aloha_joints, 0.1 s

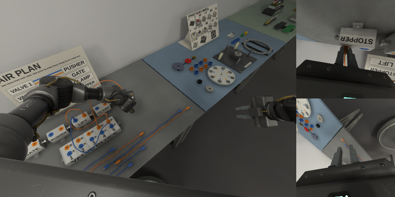R joints 46 68 -45 126 -71 -19 31, 470 -345 246, 42 29 -86, -86 -18 -48, 22. L joints 62 23 -105 80 -30 -74 147, 642 245 68, 74 37 -57, -45 90 0, 11. Torso joints 885. Base. Camera 121 9 752, 59 8 -80, 14 -99 0
[1.076, 0.407, -1.836, 1.392, -0.526, -1.290, 2.562, 0.10, 0.802, 1.181, -0.792, 2.201, -1.237, -0.328, 0.538, 0.20, 0.885, 0.000, 0.000, 0.000]

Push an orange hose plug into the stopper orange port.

[1.071, 0.393, -1.858, 1.352, -0.502, -1.251, 2.557, 0.00, 0.809, 1.172, -0.794, 2.190, -1.246, -0.327, 0.537, 0.20, 0.885, 0.000, 0.000, 0.000]
